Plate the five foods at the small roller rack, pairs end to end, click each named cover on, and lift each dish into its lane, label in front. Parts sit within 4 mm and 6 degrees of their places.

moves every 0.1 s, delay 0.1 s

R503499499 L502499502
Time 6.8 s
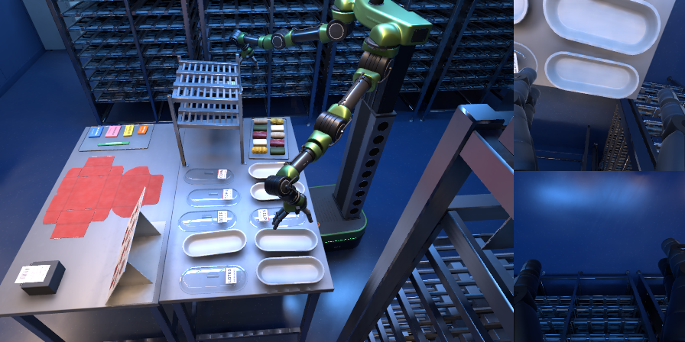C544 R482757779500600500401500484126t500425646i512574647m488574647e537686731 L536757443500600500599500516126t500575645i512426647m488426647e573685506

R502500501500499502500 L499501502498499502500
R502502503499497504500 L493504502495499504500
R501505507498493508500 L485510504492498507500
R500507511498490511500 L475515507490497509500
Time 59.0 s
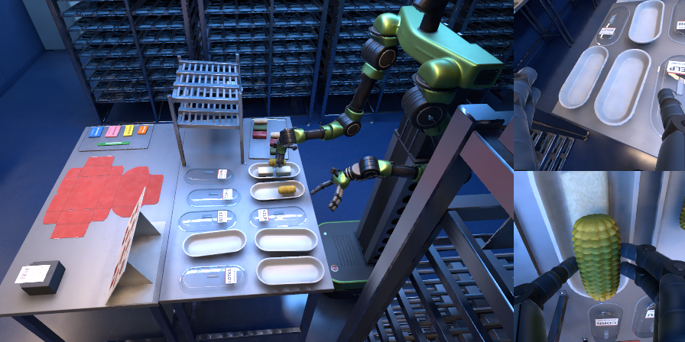C544 R529797571485599497507498400040t500471645i512528647m488528646e618741588 L571757473431551449462534586126t500575645i512426647m488426647e702724484

R498499430499497500500
R498499432
R499500437500498499500
R499499448
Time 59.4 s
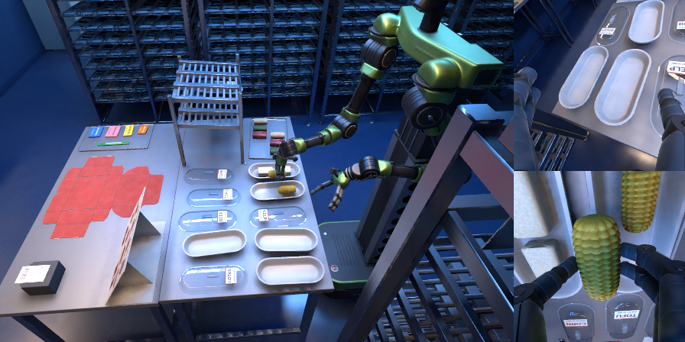C544 R527797549485599497509498400040t500471645i512528647m488528646e610738579 L571757473431551449462534586126t500575645i512426647m488426647e702724484

R500499462500499500500
R500499478499499500500
hold
hold
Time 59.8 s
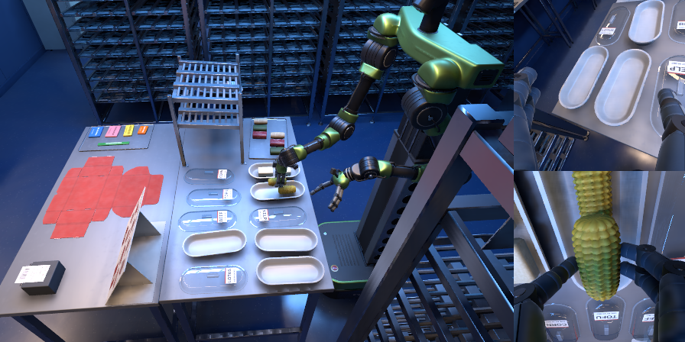C544 R527797539485599497510498401040t500471645i512528647m488528646e607736574 L571757473431551449462534586126t500575645i512426647m488426647e702724484

hold
hold
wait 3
R501500502
hold
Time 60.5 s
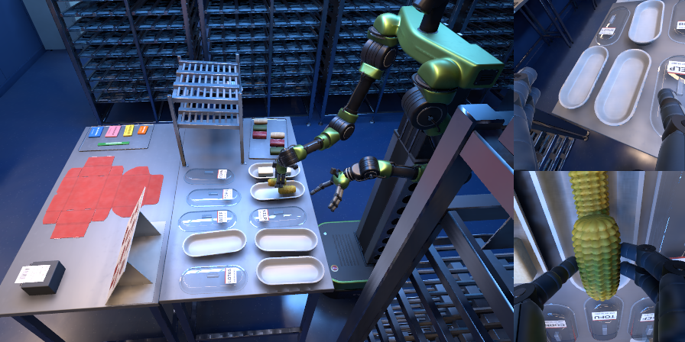C544 R527798539485599496511498401040t500471645i512528647m488528646e607736574 L571757473431551449462534586126t500575645i512426647m488426647e702724484

hold
hold
hold
R495502500
R488505500
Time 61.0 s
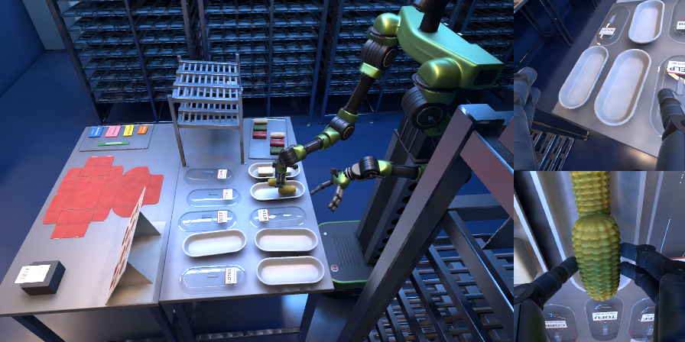C544 R526798539486599496511498401040t500471645i512528647m488528646e606736574 L571757473431551449462534586126t500575645i512426647m488426647e702724484

R478512499
R472518499
R477526499i500493498m500493499
R486532499
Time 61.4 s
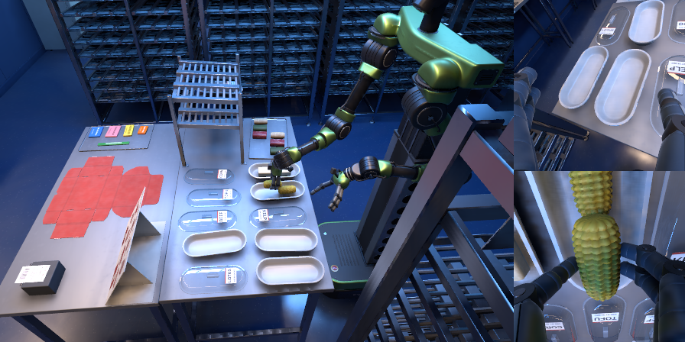C544 R519804538486599496511498401040t500471645i512528647m488528646e599732570 L571757473431551449462534586126t500575645i512426647m488426647e702724484

R495530500
R499524501
R501514501
hold
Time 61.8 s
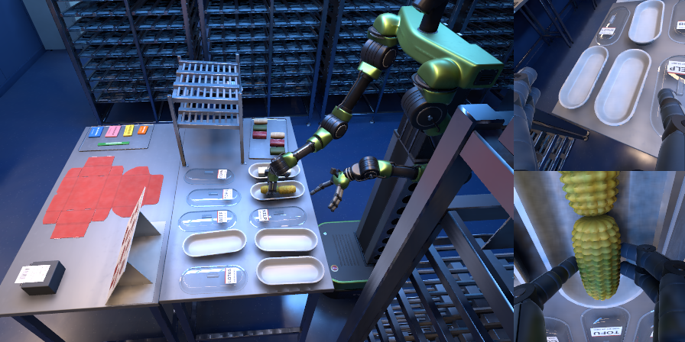C544 R517813538486599496511498401040t500471645i512528646m488528647e595729568 L571757473431551449462534586126t500575645i512426647m488426647e703724484

hold
R501500501500499500500
hold
hold
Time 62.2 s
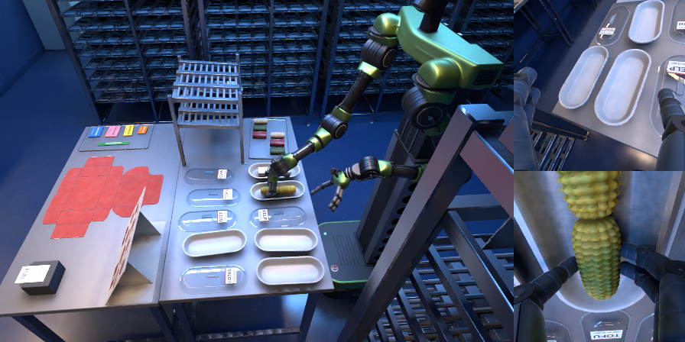C544 R517813538486599496511498401040t500471645i512528646m488528647e595729568 L571757473431551449462534586126t500575645i512426647m488426647e702724484

hold
R500500500
R500502500
hold
R500502500t500506499i500495499m500495499
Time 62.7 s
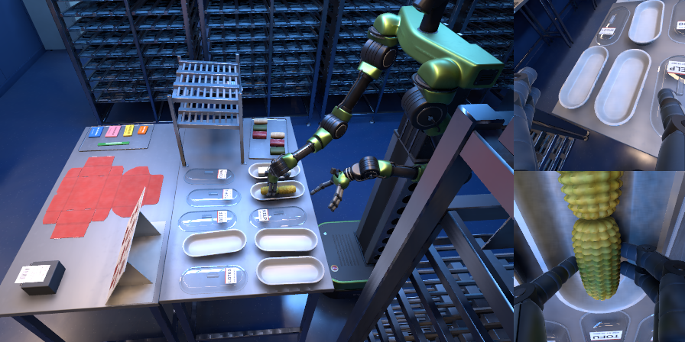C544 R517814538486599496511498401040t500471645i512528646m488528647e595729568 L571757473431551449462534586126t500575645i512426647m488426647e702724484

Rt500502500i500498500m500498500
Rt500499500i500501500m500501500
Rt500498500i500502500m500502500
Rt500497500i500503500m500503500
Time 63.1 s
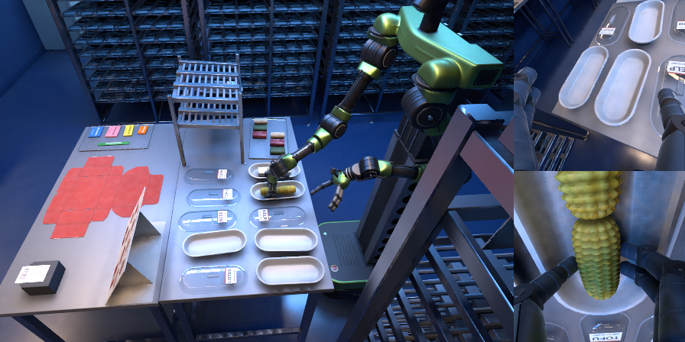C544 R517814538486599496511498401043t500469645i512529647m488529647e595729568 L571757473431551449462534586126t500575645i512426647m488426647e702724484

hold
Ri500502500m500503500
Ri500502500
hold
Rt500499500
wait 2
R501500502
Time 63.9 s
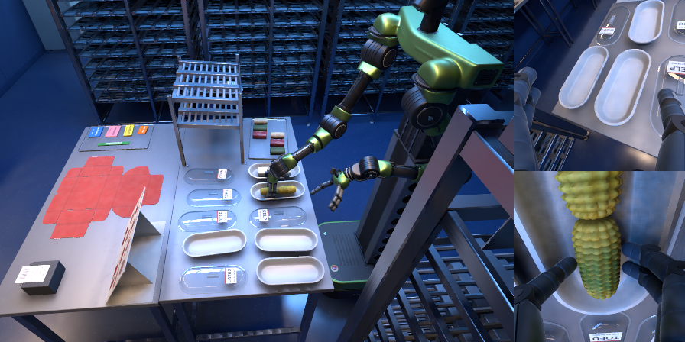C544 R517814538486599496511498401049t500466645i512532647m488533647e595729568 L571757473431551449462534586126t500575645i512426647m488426647e702724484

Rt500504500i500496500m500496500
Rt500512500i500488500m500488500
R500499502
Rt500501500i500499500m500499500
Rt500503498i500498498m500498498
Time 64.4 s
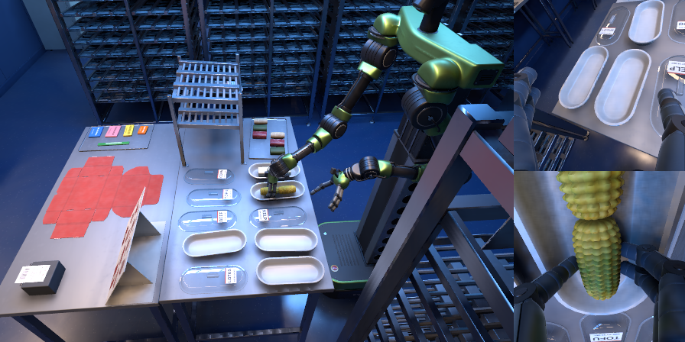C544 R517814538486599496511498401040t500471646i512528648m488528648e595729568 L571757473431551449462534586126t500575645i512426647m488426647e702724484

Rt500507497i500495497m500495497
R501499501i500495498
R501497500t500509498i500493499m500493499
R501495500
